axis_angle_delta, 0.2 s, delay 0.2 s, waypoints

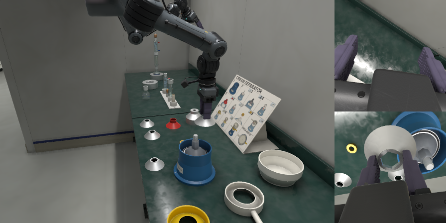R 354 -460 233, 0 0 -100, -6 -100 0, 37. L 574 334 501, 61 25 -75, 40 -92 2, 94. Base. Camera 18 -1290 642, 19 89 -41, 98 -21 -2

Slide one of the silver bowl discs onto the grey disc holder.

right position: -3.3 -3.8 0.3; rotation: 0.18 0.34 0.92 0.9; gripper: 3.4
left position: 0.0 0.0 0.0; rotation: 0.24 -0.30 -0.92 0.4
base: 0.0 0.0 0.0
